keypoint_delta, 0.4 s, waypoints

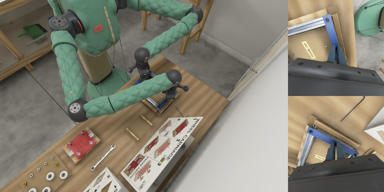R 162 905 505, 0 100 0, 2 0 -100, 7. L 1 905 655, 0 100 0, -34 0 94, 7. Base. Camera 974, 1 87 49, 100 -2 0

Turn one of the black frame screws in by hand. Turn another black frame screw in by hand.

R501499500517501487481501513 L501500500519500494477500507 B500500500
